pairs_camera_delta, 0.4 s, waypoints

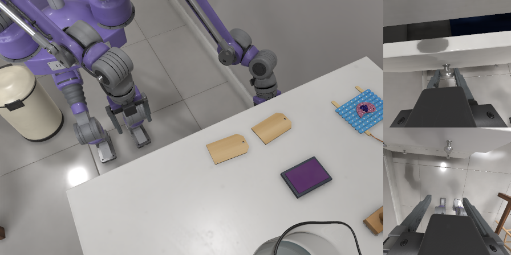R -169 -12 868, 3 52 85, -90 40 -20, 80. L 268 7 996, 24 82 52, -90 39 -20, 34. Camera 1435, -4 -52 -85

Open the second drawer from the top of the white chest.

R: position x=+0 y=+0 z=+0 | L: position x=-73 y=-125 z=+79 rotation rx=+2.8 ry=-1.3 rz=+0.7 grip=-34
